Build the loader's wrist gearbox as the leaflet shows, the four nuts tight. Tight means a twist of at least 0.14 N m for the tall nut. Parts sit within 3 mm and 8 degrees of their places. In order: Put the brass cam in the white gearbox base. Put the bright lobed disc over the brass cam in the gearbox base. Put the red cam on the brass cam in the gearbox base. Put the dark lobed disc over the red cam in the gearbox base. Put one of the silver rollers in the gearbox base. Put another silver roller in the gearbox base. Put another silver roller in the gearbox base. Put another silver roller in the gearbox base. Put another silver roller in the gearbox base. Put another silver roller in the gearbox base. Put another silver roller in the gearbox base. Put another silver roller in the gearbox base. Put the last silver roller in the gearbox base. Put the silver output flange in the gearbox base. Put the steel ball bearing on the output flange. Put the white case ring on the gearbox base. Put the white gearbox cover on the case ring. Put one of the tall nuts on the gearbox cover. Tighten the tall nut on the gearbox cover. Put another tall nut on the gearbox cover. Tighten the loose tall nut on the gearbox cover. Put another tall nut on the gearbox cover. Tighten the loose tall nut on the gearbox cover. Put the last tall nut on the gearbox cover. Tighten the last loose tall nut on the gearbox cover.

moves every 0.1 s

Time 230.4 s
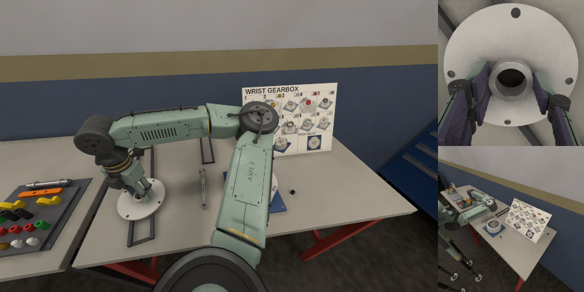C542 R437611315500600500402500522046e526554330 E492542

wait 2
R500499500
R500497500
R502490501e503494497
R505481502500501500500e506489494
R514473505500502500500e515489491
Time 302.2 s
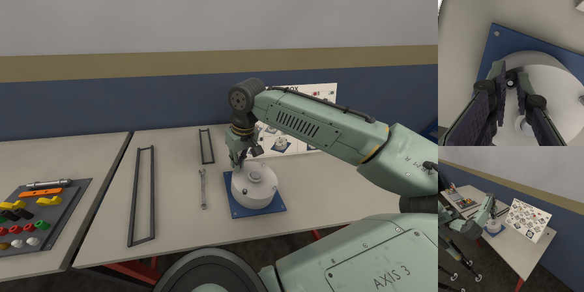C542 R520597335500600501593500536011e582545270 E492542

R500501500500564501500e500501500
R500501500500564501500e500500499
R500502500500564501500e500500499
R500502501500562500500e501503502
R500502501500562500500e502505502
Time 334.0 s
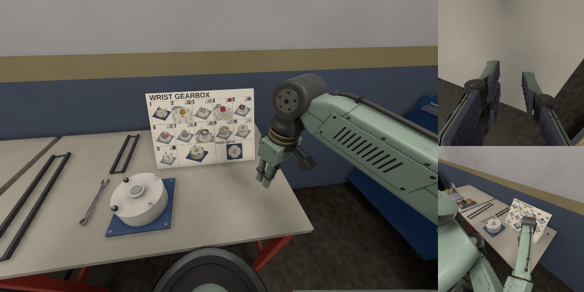C542 R539589317499600500584500554024e587550242 E492542

B500455501
B500456501
B500458501
B500458501
B500460501
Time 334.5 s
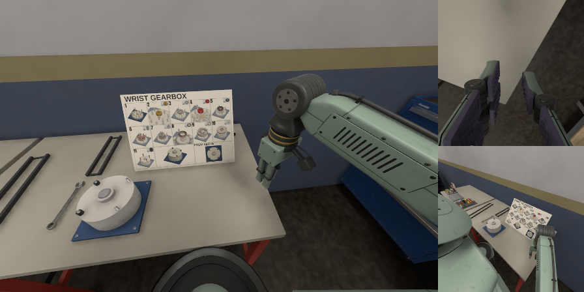C542 R539589317499600500584501554024e586550242 E492542

B500462500
B500465500
B499466500
B499468501
B500470501
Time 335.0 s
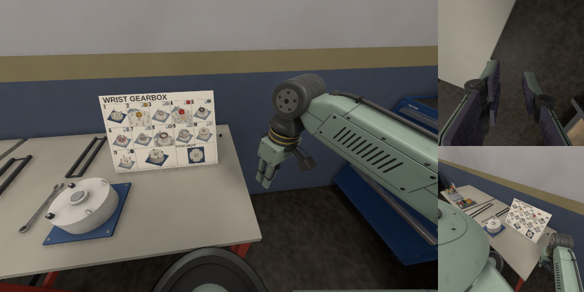C542 R539589316499600500584501554024e588550242 E492542

B500473501
B500476500
B500479500
B500481500
B500484501
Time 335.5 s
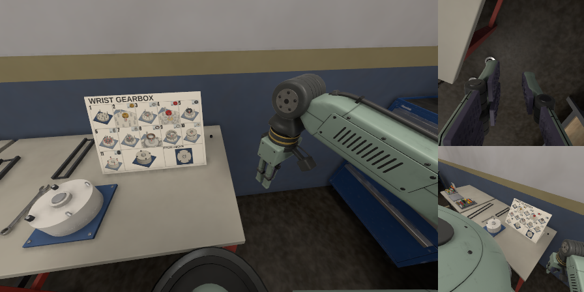C542 R539589317499600500584501554024e587550242 E492542

B500487500
B500491500
B500494500
B500497500
hold
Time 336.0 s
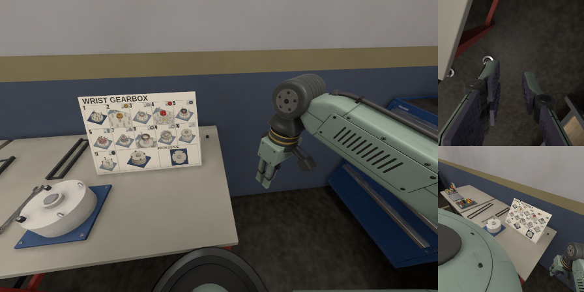C542 R539589317499600500584501554024e586550242 E492542

hold
hold
B500499501
B500496505
B499491510
B499486515
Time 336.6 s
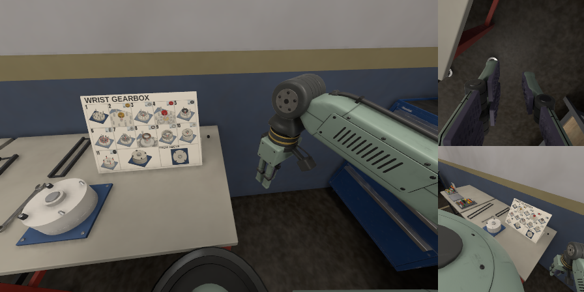C542 R539589317500600500584500554024e586550242 E492542

B499481520
B499477526
B498473531
B498470535
B498466538
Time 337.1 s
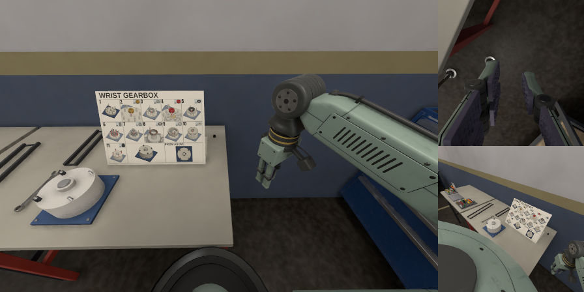C542 R539589317500600500584500554024e585550241 E492542

B498463542
B498461544
B498457549
B498456550
B498455551
